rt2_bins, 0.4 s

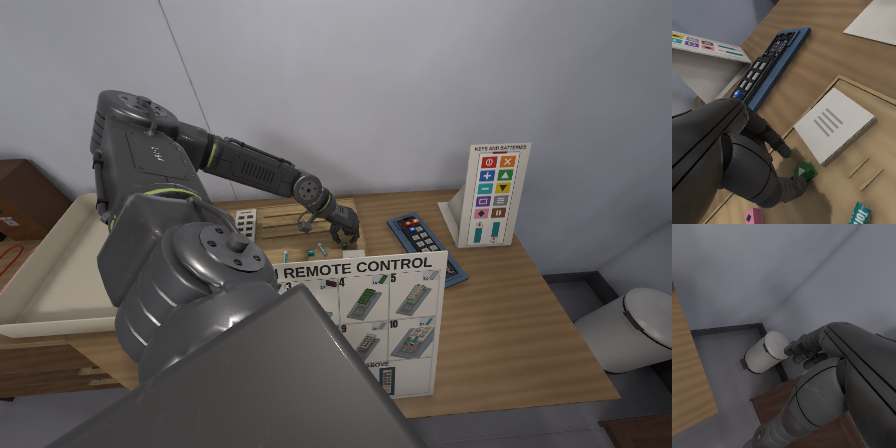R 505 -160 380, 0 0 -100, 100 0 0, 81, tips 13 -10 103, 18 89 104, 3 89 105, -11 90 102, -24 88 86. L 375 386 39, 0 0 -100, -79 61 0, 12, tips 12 -22 104, 13 -57 105, 6 -37 63, -8 -34 55, -18 -33 50. Base. Head 53 49. Camera 100 63 600, 39 52 -76, 80 -61 0

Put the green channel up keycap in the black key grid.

0 128 128 128 128 128 128 0 128 128 128 128 128 128 128 128 128 128 128 128 128 128 128 128 128 120 128 129 131 219 128 127 128 128 129 128 128 128 128 128 128 128 128 128 128 128 128 128 128 128
